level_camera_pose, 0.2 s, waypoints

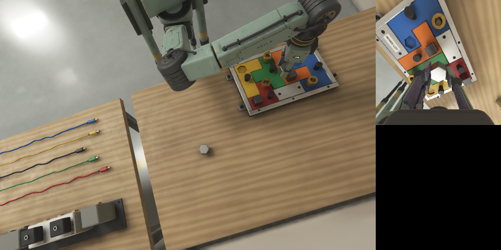R 226 651 387, -1 100 0, -22 0 -98, 32. Base. Camera 769, -16 94 29, 99 16 0
R557663347499600500478500402032 B500500500

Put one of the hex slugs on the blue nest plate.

R566663356500600500477500403001
